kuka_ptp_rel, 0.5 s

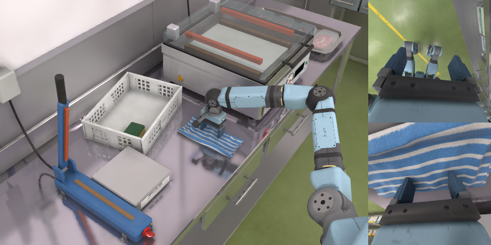R joints 49 112 -68 86 106 -75 -71, 290 -865 865, 1 -1 -100, 71 -70 1, 74. L joints 89 9 -64 86 87 -115 76, 575 -13 1031, 0 0 -100, 0 -100 0, 94. Torso joints 119. Camera 609 420 2071, -11 -74 -66, -99 15 1

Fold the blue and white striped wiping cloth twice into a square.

R: PTP_REL {A1 -0.24, A2 -0.59, A3 0.55, A4 -0.86, A5 -0.07, A6 -0.89, A7 -0.09}
R: GRIP(76.6)
L: PTP_REL {A1 -0.01, A2 0.04, A3 0.02, A4 0.06, A5 0.01, A6 0.00, A7 0.02}
